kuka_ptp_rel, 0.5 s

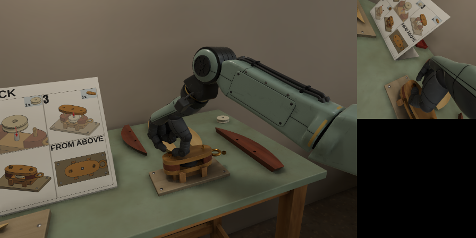R joints 28 20 90 6 -73 -10, 651 -260 74, 0 0 -100, 95 -31 1, 11, tips 23 34 129, 24 76 130, 8 52 89, -13 49 80. Torso joints 726. Base. Camera 416 231 378, 36 -86 -36, -93 -36 -6

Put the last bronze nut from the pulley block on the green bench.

PTP_REL {A1 -0.60, A2 -0.94, A3 2.10, A4 -0.41, A5 -1.03, A6 0.71}
GRIP(8.5)
SET_thumb({thumb_x 0.9, thumb_y -0.3, thumb_z 0.1})
SET_base({forward 0.0, left 0.0, turn_left -0.07})
